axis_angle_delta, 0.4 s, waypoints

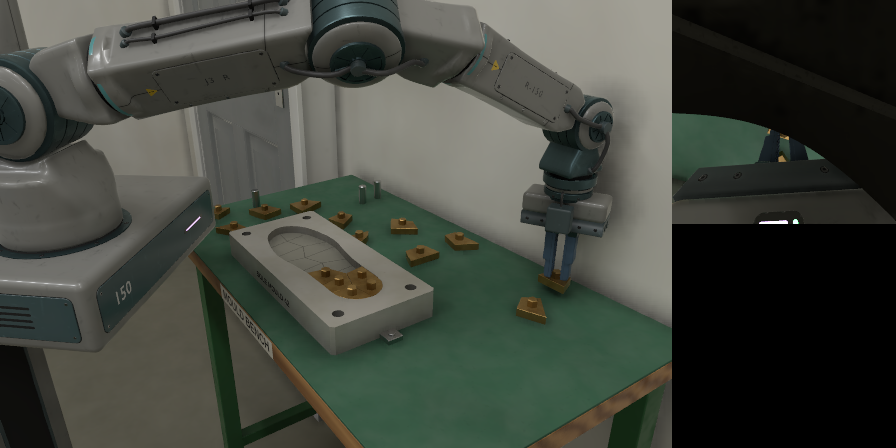R 704 210 817, 0 0 -100, 92 -39 0, 12. Base. Camera 531 -580 1231, -18 90 -40, 98 18 -4

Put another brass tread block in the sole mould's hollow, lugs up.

position: -9.6 -0.8 6.5; rotation: -0.01 0.00 -1.00 26.2; gripper: 0.0
base: 0.0 0.0 0.0
